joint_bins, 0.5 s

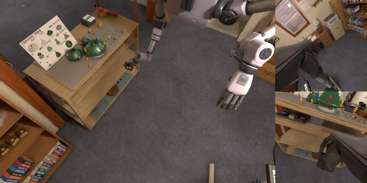R joints -23 2 62 -58 -44 151, 218 -387 806, 34 -3 -94, -14 -99 -2, 2, tips 15 32 108, 22 56 109, 5 44 68, -12 41 61, -27 39 54. L joints -5 129 127 86 -36 54, 488 386 1460, 0 0 -100, -100 0 0, 96, tips 15 12 123, 26 -105 124, 5 -106 125, -16 -106 122, -40 -102 103. Torso joints 794. Base. Camera 1023 292 2172, -41 -30 -86, -55 83 -2

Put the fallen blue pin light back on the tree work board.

126 128 133 130 126 124 0 128 128 128 128 128 128 128 128 128 128 128 128 128 128 128 129 131 127 132 129 126 255 128 128 128 128 128 128 128 128 128 128 128 128 128 128 128 129 128 128 128
